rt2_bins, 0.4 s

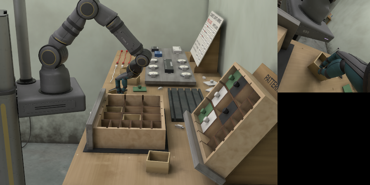R 350 -42 42, -4 3 -100, -55 83 5, 0, tips 13 35 104, 18 44 106, 1 45 104. Base. Camera -85 -1601 593, 30 90 -32, 95 -31 1

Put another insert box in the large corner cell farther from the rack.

0 128 128 140 128 128 128 254 128 128 129 128 128 128 128 128 128 128 128 128
